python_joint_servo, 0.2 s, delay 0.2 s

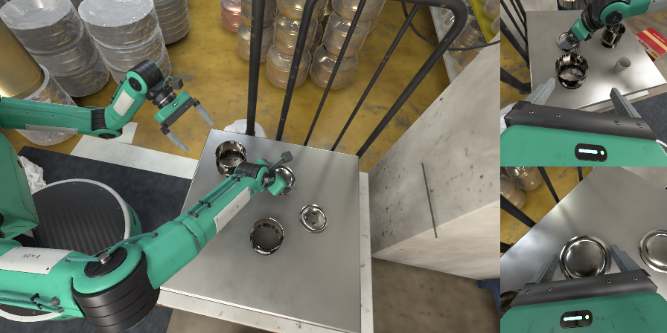R joints -62 140 38 78 97 -27 -147, 816 -380 187, 65 6 -76, 10 -99 1, 103. L joints 57 -12 -29 90 43 -93 168, 637 -168 302, 29 -71 -64, -93 -38 -1, 110. Torso joints 236. Camera 492 -628 928, 30 39 -87, 83 -55 4
right.servo_j([-1.076, 2.443, 0.661, 1.365, 1.687, -0.473, -2.571])
right.gripper.move(0.103)
left.servo_j([0.989, -0.201, -0.504, 1.564, 0.753, -1.615, 2.932])
left.gripper.move(0.110)
torso.move(0.236)

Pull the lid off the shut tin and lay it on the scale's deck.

right.servo_j([-1.081, 2.444, 0.659, 1.364, 1.683, -0.468, -2.568])
right.gripper.move(0.093)
left.servo_j([0.986, -0.200, -0.505, 1.564, 0.753, -1.613, 2.931])
